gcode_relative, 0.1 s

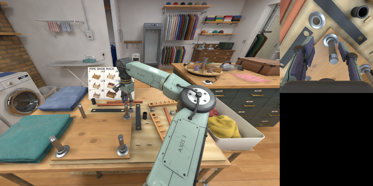R 734 -105 135, 0 0 -100, -91 -41 0, 55. Base. Camera 241 -28 511, 81 -26 -52, -31 -95 0

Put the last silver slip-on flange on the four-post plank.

G91 G1 X12.4 Y-6.5 Z-11.6 A0.1 B0.1 C-3.4 S55.5
